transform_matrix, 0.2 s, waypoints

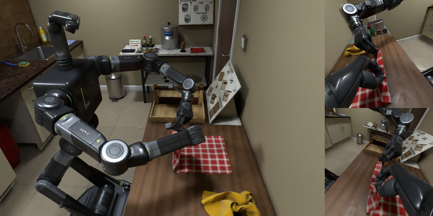R 488 -87 126, -39 11 -91, 11 99 8, 0, tips 16 44 122, 23 59 124, 6 56 124, -10 43 55, -22 42 50. L 480 66 124, -38 -14 -92, -19 98 -7, 0, tips 16 -42 123, 24 -55 125, 7 -54 124, -10 -43 56, -22 -42 50. Base. Camera 537 -876 833, -11 84 -54, 99 11 -4
right matrix: -0.914 0.109 -0.390 0.488 0.069 0.991 0.114 -0.087 0.399 0.077 -0.914 0.126; gripper: 0.000; thumb: 0.016 0.044 0.122; index: 0.023 0.059 0.124; middle: 0.006 0.056 0.124; ring: -0.010 0.043 0.055; little: -0.022 0.042 0.050
left matrix: -0.906 -0.188 -0.380 0.480 -0.147 0.980 -0.135 0.066 0.397 -0.067 -0.915 0.124; gripper: 0.000; thumb: 0.016 -0.042 0.123; index: 0.024 -0.055 0.125; middle: 0.007 -0.054 0.124; ring: -0.010 -0.043 0.056; little: -0.022 -0.042 0.050
base: 0.000 0.000 0.000

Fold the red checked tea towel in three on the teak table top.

right matrix: -0.896 0.125 -0.426 0.468 0.079 0.989 0.124 -0.089 0.436 0.077 -0.896 0.127; thumb: 0.017 0.052 0.119; index: 0.022 0.053 0.122; middle: 0.006 0.052 0.122; ring: -0.011 0.043 0.056; little: -0.021 0.042 0.050
left matrix: -0.888 -0.208 -0.410 0.461 -0.159 0.976 -0.151 0.065 0.432 -0.069 -0.899 0.125; thumb: 0.016 -0.054 0.118; index: 0.022 -0.048 0.122; middle: 0.006 -0.049 0.122; ring: -0.011 -0.043 0.056; little: -0.021 -0.041 0.051
